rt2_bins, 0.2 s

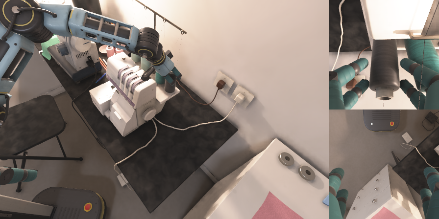R 347 28 487, 0 0 -100, 0 100 0, 112, tips 19 -66 131, 19 66 131, -19 66 131, -19 -66 131. L 553 570 243, 38 34 -86, -67 74 0, 45, tips 19 31 131, 19 -30 130, -19 -31 131, -19 32 131. Camera 538 48 734, 1 58 -82, 99 8 7

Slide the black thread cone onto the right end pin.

0 128 128 128 128 128 128 0 128 128 128 128 128 128 128 128 128 128 128 128 127 126 134 128 128 128 149 128 128 128 128 128 129 128 129 129 128 128 128
